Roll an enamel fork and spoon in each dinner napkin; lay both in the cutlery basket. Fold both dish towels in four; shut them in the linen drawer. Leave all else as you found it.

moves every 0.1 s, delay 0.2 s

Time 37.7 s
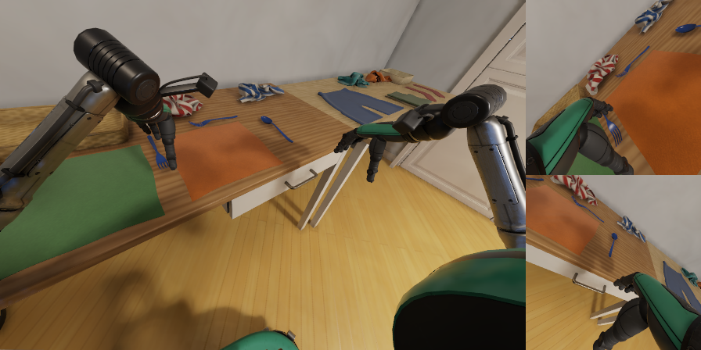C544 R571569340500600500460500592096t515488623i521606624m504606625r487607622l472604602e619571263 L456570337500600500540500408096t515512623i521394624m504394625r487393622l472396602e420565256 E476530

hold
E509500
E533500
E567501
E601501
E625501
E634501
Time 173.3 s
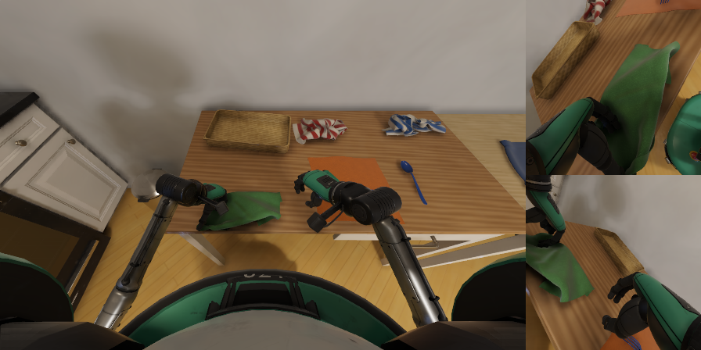C555 R534617314492599514457484589029t515525624i523569625m507569625r490540566l478539559e582600214 L466637310489597477460475412070t506527615i523442624m506441624r490458559l478460553e430604225 E500552

hold
hold
hold
hold
hold
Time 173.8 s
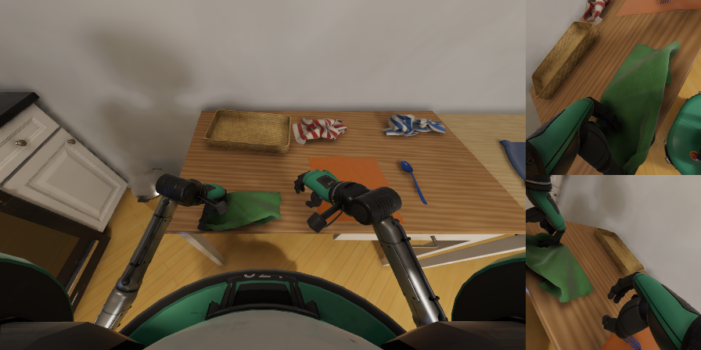C555 R534617314492599514457484589029t515525624i523569625m507569625r490540566l478539559e582600214 L466637310489597477460475412067t506524617i523442624m506441624r490458559l478460553e430604225 E500552

hold
L500497500e504501500
L500493500
L500491500
L500492500
L500495500
hold
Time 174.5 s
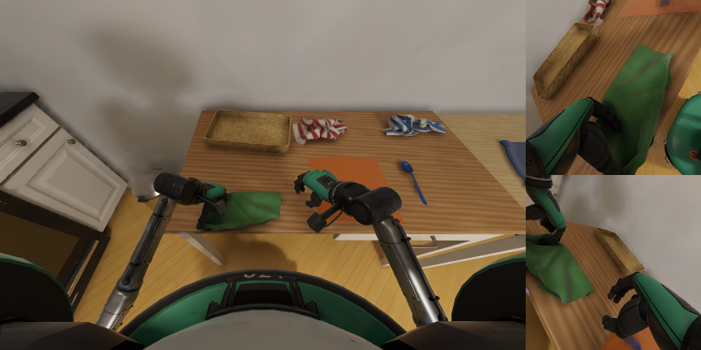C555 R534617314492599514457484589029t515525624i523569625m507569625r490540566l478539559e582600214 L466635310489597477460474412068t506524617i523441625m506441625r490458559l478460553e431604225 E500552

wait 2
Lt501497501i499499500m499499500
Lt502487506i498490501m498490501
Lt503479507
Lt504477507i499489500m499489500
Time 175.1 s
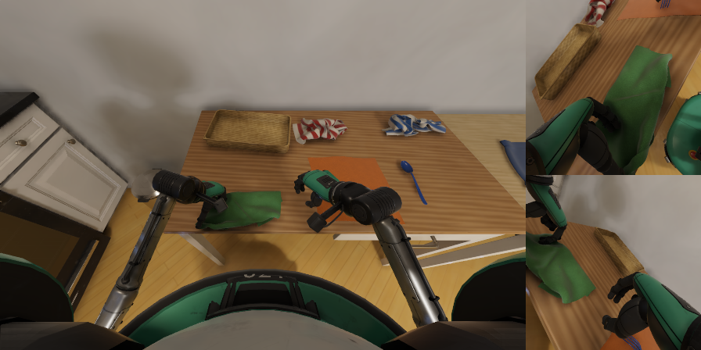C555 R534617314492599514457484589029t515525624i523569625m507569625r490540566l478539559e582600214 L466634310489597477460474412069t506525616i523441625m506440625r490458559l478460553e431605226 E500552

Lt505473504i500494500
Lt505473501
Lt503479499
hold
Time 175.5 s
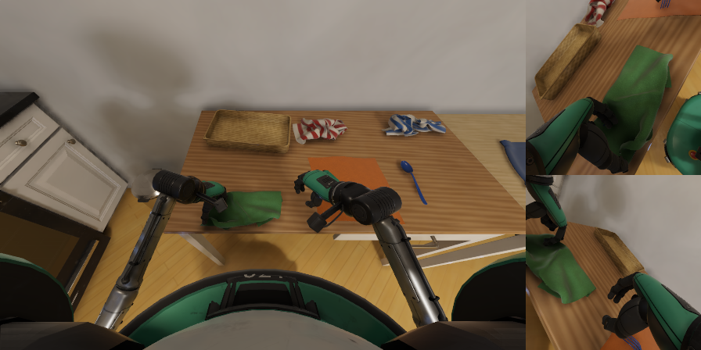C555 R534617314492599514457484589029t515525624i523569625m507569625r490540566l478539559e582600214 L466634310489597477460474412055t510499625i521429625m504429625r490458559l478460553e431605226 E500552

hold
hold
hold
L496500497501506499500
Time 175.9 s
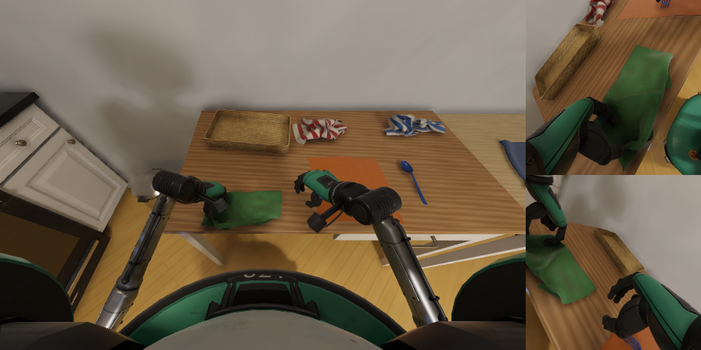C555 R534617314492599514457484589029t515525624i523569625m507569625r490540566l478539559e582600214 L466634310489597477460474412035t513478624i521428625m504427625r490458559l478460553e431605226 E500552

L493500495501511499500
L491499493501514499500
L490499494501514499500
L491500494501514499500
